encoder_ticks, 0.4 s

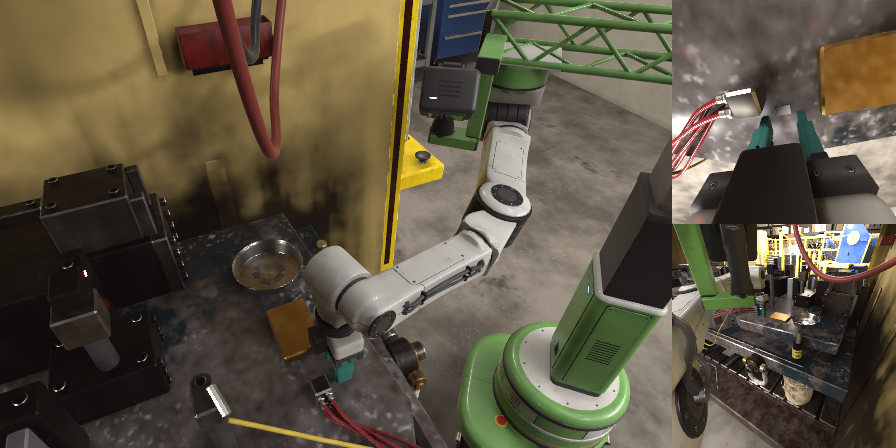R joints -99 89 79 42 -81 -96 13, 506 635 165, 0 0 -100, 71 -71 0, 36. Torso joints 541. Camera 348 1029 859, 28 -70 -65, -93 -36 -1
920,3058,2951,2526,1123,955,2194,36,541

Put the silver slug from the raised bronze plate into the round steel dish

930,3050,2952,2510,1129,965,2201,36,541
